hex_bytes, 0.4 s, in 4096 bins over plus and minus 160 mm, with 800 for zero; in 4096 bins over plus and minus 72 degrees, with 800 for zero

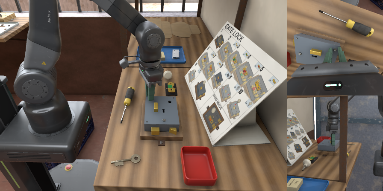R 17 464 622, 0 100 0, -30 0 95, 18. Camera 537, -1 60 80, 100 1 0

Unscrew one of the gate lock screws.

7FC8007FC805802DB4D5D
